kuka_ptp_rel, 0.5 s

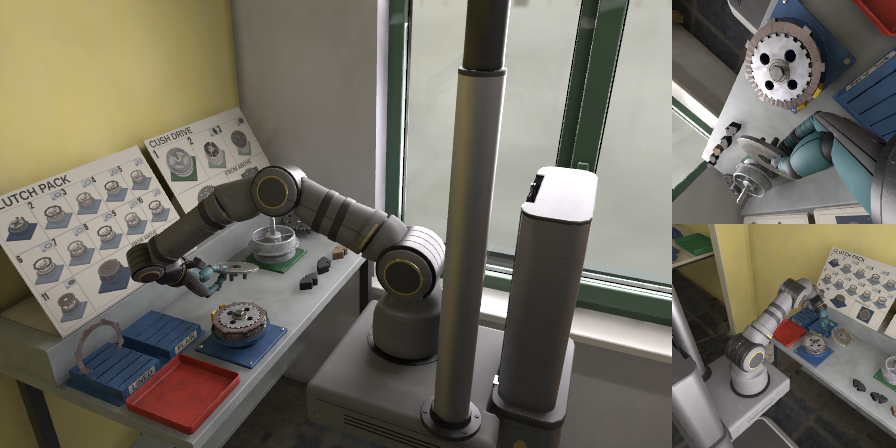R joints -2 59 19 69 -62 88 -45, 519 -62 132, -12 -99 -2, 0 2 -100, 0, tips 10 32 103, 15 42 104, 6 44 103. Torso joints 568. Base. Camera -181 780 744, 40 -81 -42, -90 -43 -2

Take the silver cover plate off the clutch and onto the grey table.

PTP_REL {A1 3.72, A2 5.27, A3 -2.88, A4 -2.88, A5 -5.81, A6 -11.68, A7 -5.61}
SET_index({index_x 0.3, index_y 2.8, index_z 1.5})
SET_middle({middle_x -1.1, middle_y -1.2, middle_z -1.1})
